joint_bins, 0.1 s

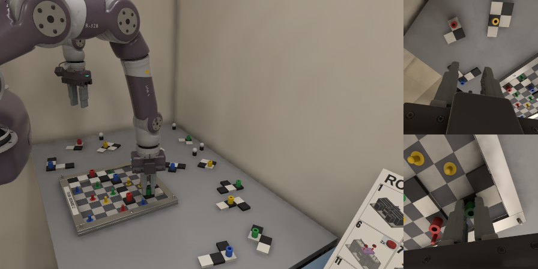R joints -20 56 22 89 -1 14 128, 429 -56 33, 0 0 -100, 96 -29 0, 15. L joints 30 18 24 116 0 21 4, 333 349 202, 0 0 -100, 57 -82 0, 36. Torso joints 819. Base. Camera 132 -739 533, 53 75 -39, 83 -55 7

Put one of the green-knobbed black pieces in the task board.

128 128 128 128 127 128 129 92 128 128 128 128 128 128 128 98 128 128 128 128
